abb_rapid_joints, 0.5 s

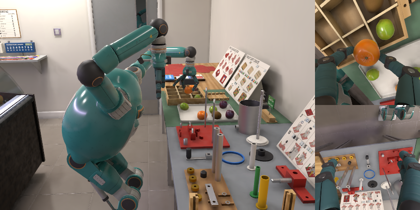R joints 70 135 1 109 144 -112 -55, 288 -350 307, 0 0 -100, 0 100 0, 126, tips 0 -75 146, 12 74 147, -12 74 147. L joints 116 102 -70 113 -71 97 14, 440 364 105, -3 0 -100, 90 -43 -3, 82, tips 0 31 144, 12 -34 149, -12 -101 130. Torso joints 336. Base. Camera 346 -1449 629, -6 94 -33, 100 5 -2
T_ROB_R: MoveAbsJ [69.9,134.7,0.5,109.2,143.5,-112.3,-55.1], vmax, fine, tool0;
T_ROB_R: g_MoveTo 126.1;
T_ROB_R: Set_thumb [0.0,-74.9,145.6];
T_ROB_R: Set_index [11.5,73.6,146.7];
T_ROB_R: Set_middle [-11.5,73.6,146.7];
T_ROB_L: MoveAbsJ [115.6,102.2,-70.1,112.9,-71.1,97.0,13.7], vmax, fine, tool0;
T_ROB_L: g_MoveTo 81.5;
T_ROB_L: Set_thumb [0.0,31.1,143.5];
T_ROB_L: Set_index [11.5,-33.8,149.0];
T_ROB_L: Set_middle [-11.5,-101.3,129.9];
Set_torso [336.4];
Set_base [0.0,0.0,0.0];

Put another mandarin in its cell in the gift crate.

T_ROB_R: MoveAbsJ [69.8,134.7,0.5,109.1,143.5,-112.3,-55.1], vmax, fine, tool0;
T_ROB_L: MoveAbsJ [109.7,113.5,-71.4,109.9,-72.1,94.4,-6.3], vmax, fine, tool0;
T_ROB_L: g_MoveTo 66.8;
T_ROB_L: Set_thumb [0.0,24.7,142.0];
T_ROB_L: Set_index [11.5,-24.2,147.7];
T_ROB_L: Set_middle [-11.5,-101.6,129.6];
Set_base [0.1,0.0,0.0];
